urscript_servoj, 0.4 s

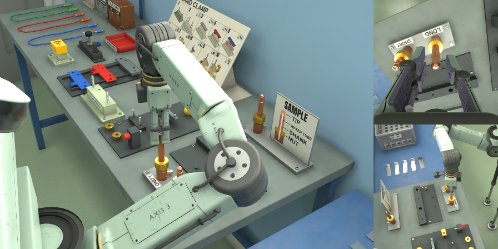R joints 9 114 -69 102 -61 104 109, 516 327 1024, 0 0 -100, 14 99 0, 32. Torso joints 590. Base. Camera 283 -483 1633, 29 77 -57, 94 -35 1
servoj([0.1546, 1.9888, -1.2002, 1.7747, -1.0702, 1.8164, 1.9017])
rq_move(187)
set_torso([0.590])
set_base([0.000, 0.000, 0.0000])

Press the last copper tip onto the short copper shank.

servoj([0.1981, 2.0156, -1.1683, 1.6957, -1.0534, 1.8736, 1.8378])
